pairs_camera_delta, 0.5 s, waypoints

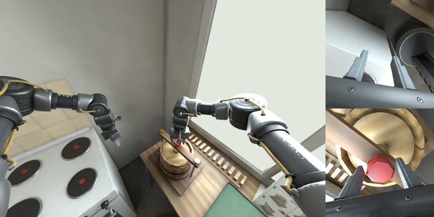R 95 217 690, 0 78 62, -100 4 -5, 61. L -288 206 661, 0 78 62, 77 39 -50, 44. Base. Camera 863, 0 -79 -62

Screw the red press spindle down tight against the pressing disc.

R: position x=+0 y=-1 z=+0 rotation rx=+0.0 ry=-51.1 rz=-40.4 | L: position x=+0 y=+0 z=+0 | base forward=+0 left=+0 turn_left=+0.0
